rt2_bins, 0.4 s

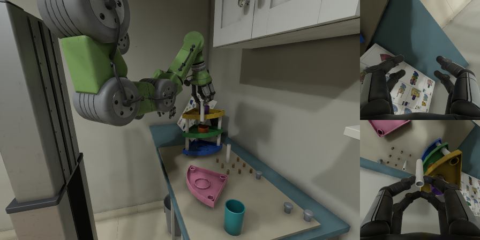R 470 161 317, 28 13 -95, -42 91 0, 10, tips 18 -13 145, 18 13 145, -18 5 143, -18 -4 143. L 357 527 168, 16 14 -98, -66 75 0, 66, tips 18 41 147, 18 -41 147, -18 -41 147, -18 41 147. Base. Camera 147 -586 478, 25 92 -29, 96 -26 0

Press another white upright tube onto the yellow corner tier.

0 101 176 158 128 128 128 255 128 128 128 128 129 129 128 128 130 128 127 129 128 128 128 128 128 128 121 128 128 128 128 128 128 128 128 128 128 128 128 128 128 128
